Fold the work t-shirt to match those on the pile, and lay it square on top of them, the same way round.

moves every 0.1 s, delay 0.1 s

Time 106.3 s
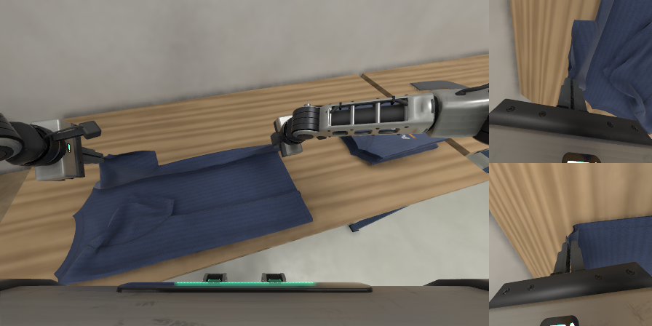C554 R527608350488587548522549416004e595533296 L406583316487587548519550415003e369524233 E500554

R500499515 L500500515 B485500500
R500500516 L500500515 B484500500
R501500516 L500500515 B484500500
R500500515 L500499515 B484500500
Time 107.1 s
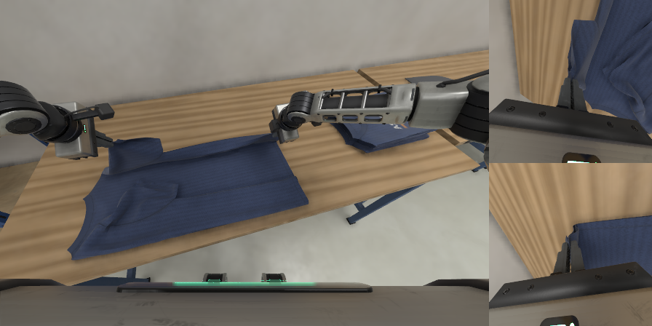C554 R527608363488587548522549416004e590533300 L406583330487587548519550415003e370526246 E500554

R500500512 L500500512 B487500500
R500499512 L500500511 B488500500
R501500510 L500500510 B490500500
R500500508 L500500509 B492500500
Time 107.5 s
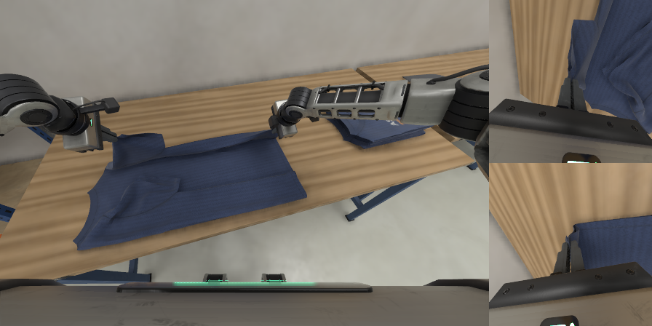C554 R528608369488587548522550416004e587533301 L406584335487587548519550415003e371526251 E500554

R500500507 L500500507 B493500500
R500500505 L500500505 B495500500
R500500503 L500499503 B497500500
hold
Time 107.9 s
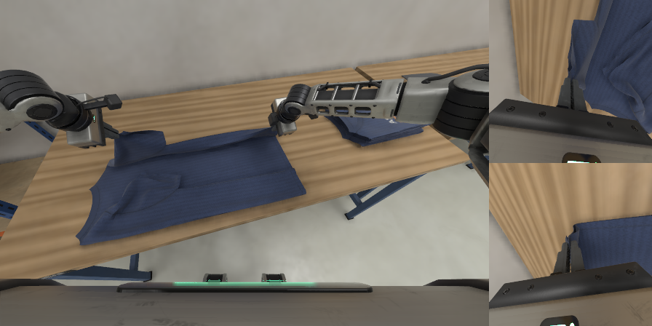C554 R528608371488587548522550416004e585533301 L406584338487587548519550416003e371526253 E500554

hold
hold
hold
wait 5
R500498498501500501500 L503500494
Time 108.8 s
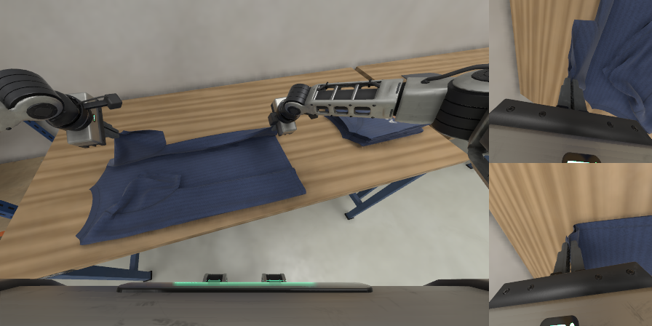C554 R528608371488587548522550416004e585533301 L406584338487587548519550416003e371526253 E500554

R501496495502500501500 L505500489501501500500
R501497494503500501500 L505502487503501501500
R501500495503500501500 L504504486503501501500
R501502495504500501500 L504506485503502502500
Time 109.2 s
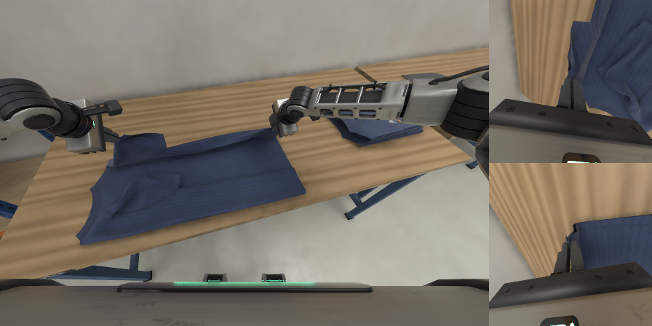C554 R528607369487585551522553418004e587533300 L408584333487585551517553417003e371526250 E500554

R502503494504500501500 L505507483503502502500
R502503493504500501500 L505508481504501502500
R502503492505500501500 L505509481504501502500
R502504493505500501500 L505511481504501502500
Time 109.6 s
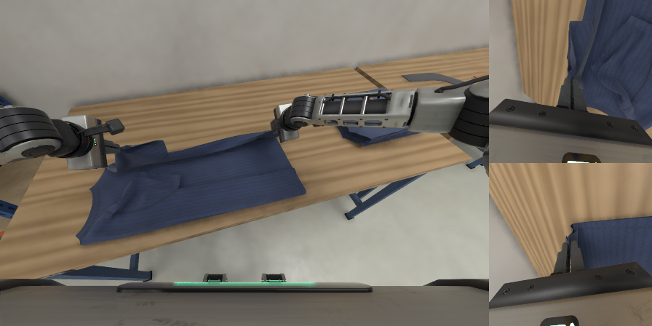C554 R529608366486582556521558421004e590535298 L409587325486582556514558420003e370526244 E500554

R501505494505500502500 L505513481505502503500
R501505494505500502500 L505515481505502503500
R502505494505500501500 L505517481505501502500
R503506494506500501500 L504519483505501502500
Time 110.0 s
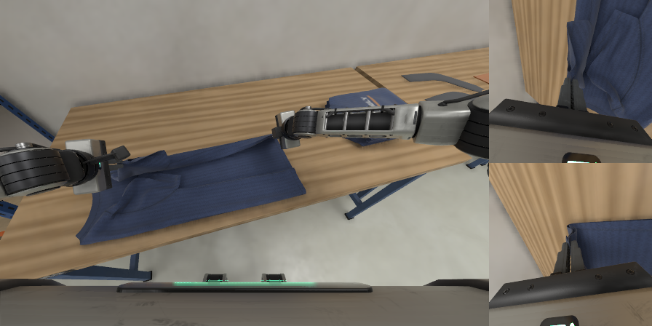C554 R529610363484577562519564426004e594538295 L412593317484577562510564424003e369526239 E500554

R502507494506500502500 L504519485505501502500
R501507495505500502500 L504520486505501502500
R501507496505500501500 L504521487505501503500
R501508495505500501500 L503521489504501503500
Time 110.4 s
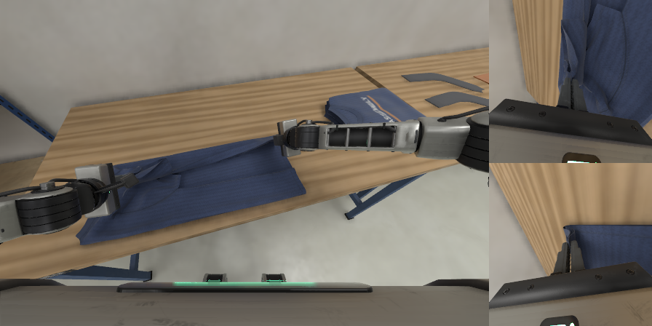C554 R530613361482571568518570431004e597543292 L413602310482571568506570429003e369528239 E500554

R501507496505500502500 L503520490504501502500
R502506496505500502500 L503519491504501501500
R502506496504500501500 L503517493504500501500
R501506498504500501500 L501515495504500502500
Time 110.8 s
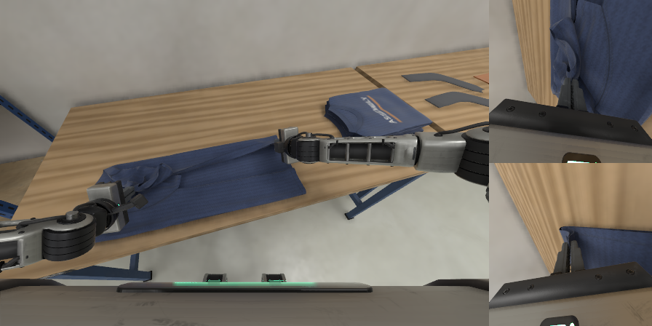C554 R531617359481565573516576437004e598548289 L415611306482566573504575433003e370533243 E500554

R500506499504500501500 L501513495503500501500
R500505499 L501511497502500501500
R500503499502500500500 L501509498502500501500
Re499500501 L500506499
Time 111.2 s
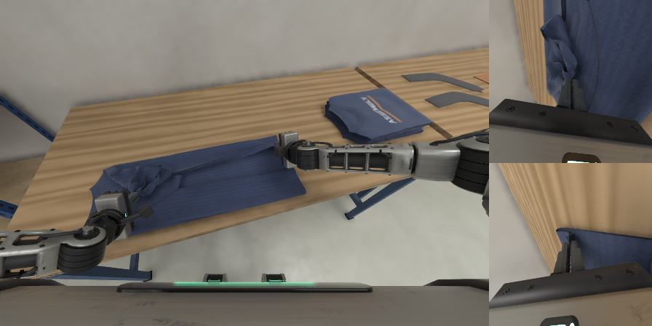C554 R531619359480562576516578440004e599551287 L415616304480562576502578437003e371537247 E500554

R500501500
hold
hold
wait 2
L500500497
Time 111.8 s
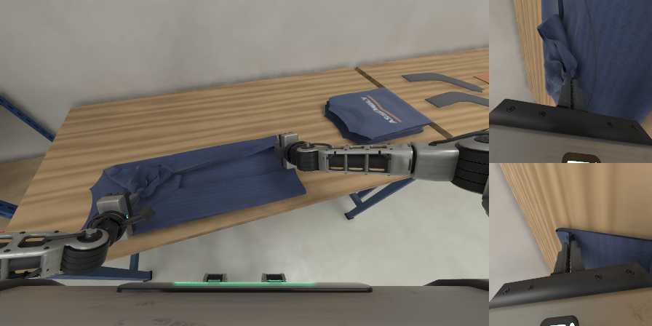C554 R531619359480561576516579441004e598551287 L415617304480562576502578437003e372538248 E500554

R500500499 L501500493e500499501
L501500491e500498502
R501499499500500500515 L501500493500500500510e500500499
R501498498500500500508 L501499495e498499496
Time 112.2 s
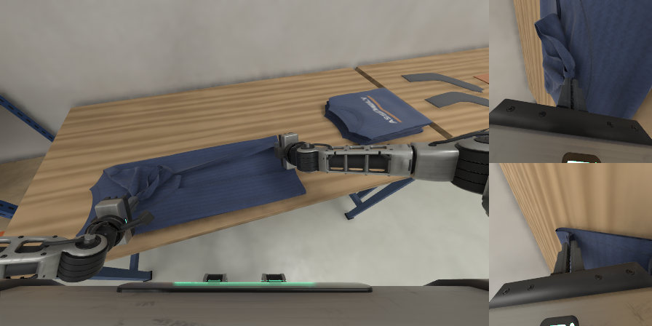C554 R531619358480561576516579441007e598551287 L416617301480562576502578438003e372538248 E500554

R501496497500500500506 L500497497500500500513e499498497
R501496498 L500495498e499496499
R500496499500500500521 L500495498500500500513e499497497
R500496498 L501496498
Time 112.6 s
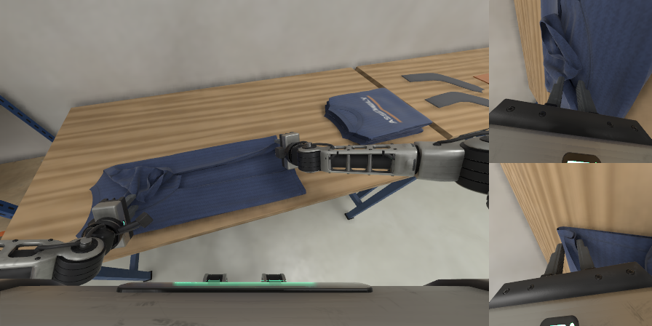C554 R531618357480561576516579441037e599551287 L416616300480562576502578437037e371537247 E500554

R501496497 L500496497499500499500
R502496494497500499500 L499497495494500498500
R503496489493500498500 L499499492488499496500
R504497488492500498500 L499499491485499495500
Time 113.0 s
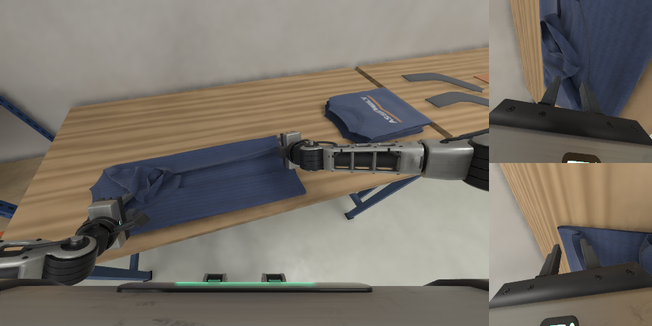C554 R532616355481564574516577438037e601549287 L416614298481567572504574432038e370535244 E500554

R503499488492501498500 L500498491485499495500
R502499488492501498500 L500497491485499495500
R502498488492500498500 L500498490485499495500
R503498487492500498500 L500499490485499495500
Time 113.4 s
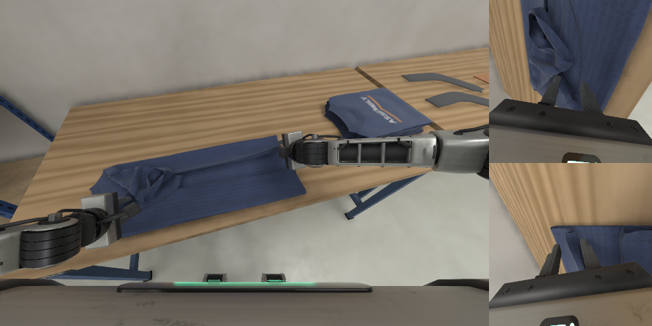C554 R533615349483573566518568429037e602544287 L415613294486583554510555417038e369529238 E500554

R503497489492500498500 L499498491485499495500
R503496496492500498500 L495496498488498496500
R504495505491500498500 L491493507492498498500
R505493510490500497500e494480510 L487490514492498498500
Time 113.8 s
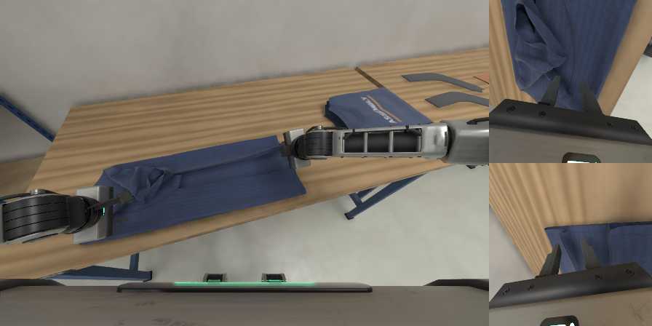C554 R534613346486581556520558421037e603540288 L414612292491593537515538409038e369526234 E500554

R506490510488500497500 L485488518491498497500
R506488511487500497500 L484486519491497497500
R507489512486500496500 L483485519490497497500
R506489511486500496500 L483485518490497497500
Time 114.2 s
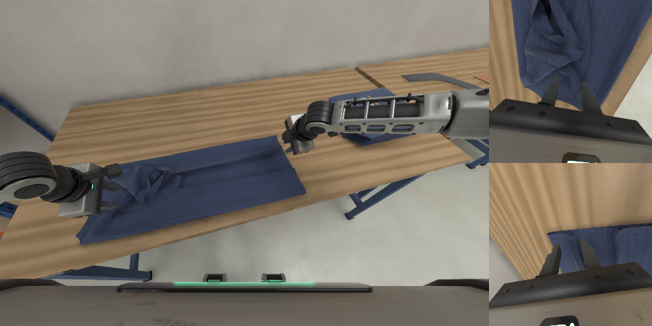C554 R537609351490591541522542412037e600532293 L407606300493597524520525405038e369525235 E500554

R505489510487500497500 L485486517491497496500
R505490509489500497500 L487488515492498497500
R504492507491500498500 L489490513493499498500
R502496504495500499500 L494494508
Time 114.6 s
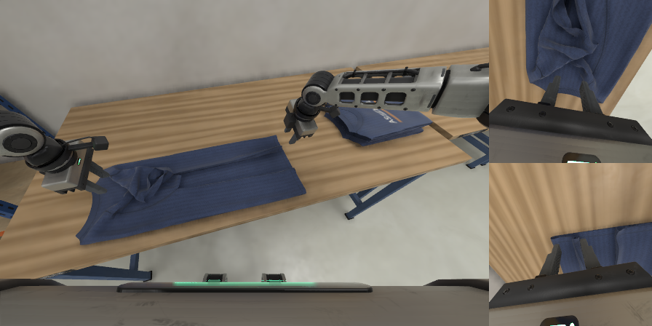C554 R540604356494597523524524406037e594527297 L401600307497599510524511403038e369526240 E500554

hold
R499500499500500500500
hold
R500500500
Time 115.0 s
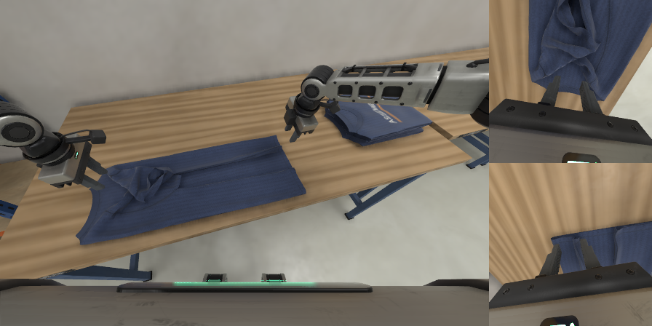C554 R540604356495598520524521405037e592527298 L400599308498600508524509403038e369526242 E500554

hold
L501502503499497500500
L503504509498494499500
L505506514498492498491
L506508517497489498500
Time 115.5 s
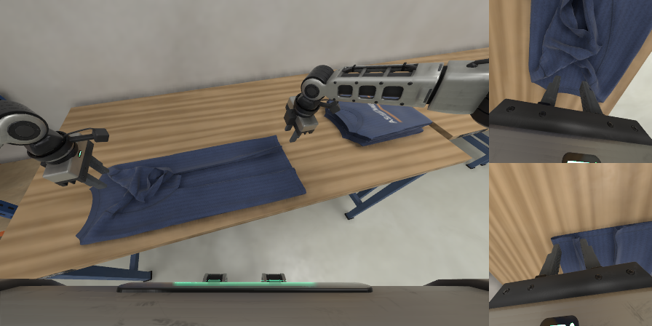C554 R540604356495598520524521405037e592527298 L400600310498600507528507404038e370527244 E500554

L507509520496487498482
L507510522496487498500e508505530
L507511523496487498473
L507511525497486498500
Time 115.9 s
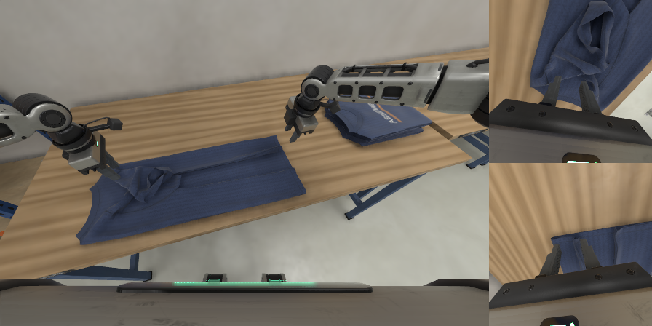C554 R540604356495598520524521405037e592527298 L403604319501600501545501411022e372530256 E500554

L508512524497486498495
L508511522497487498500
L507508519497489498500
L506506516497491498500
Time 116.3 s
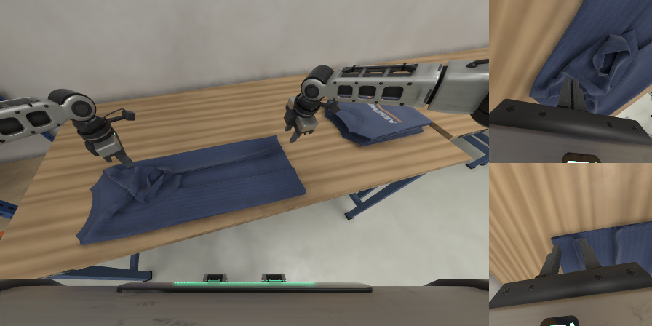C554 R540604356495598520524521405037e592527298 L407609329504600496563494422002e378533268 E500554

L504509511498493499500
L502515505
L500519500
L499521500
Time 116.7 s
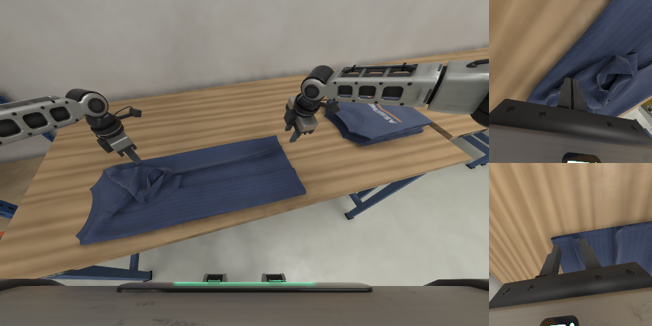C554 R540604356495598520524521405037e592527298 L409614334506600493570491430002e381536274 E500554

L499517500
hold
hold
hold
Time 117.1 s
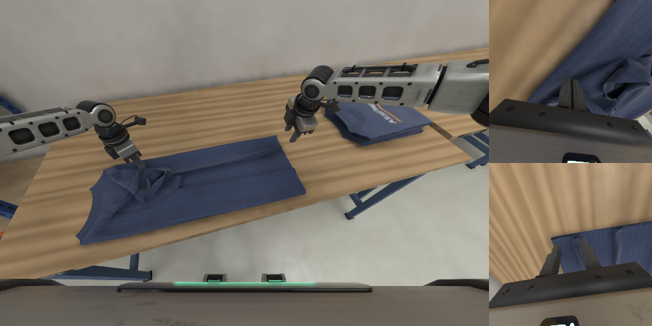C554 R540604356495598520524521405037e592527298 L408620334506600493570491429002e383539274 E500554

L500500500
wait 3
L500501501
L500503501
L501504501
L501503501
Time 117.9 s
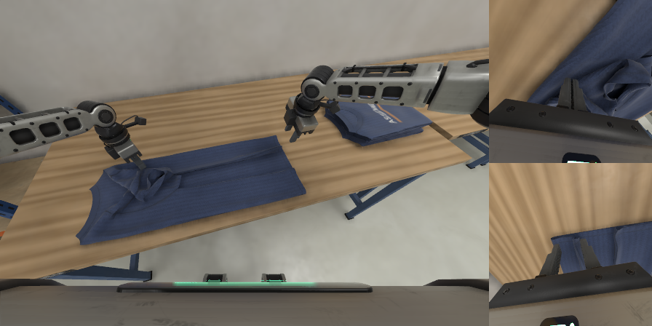C554 R540604356495598520524521405037e592527298 L408621334506600493570491429002e383539275 E500554

L500503501
L500503501
L500503501
L500504501
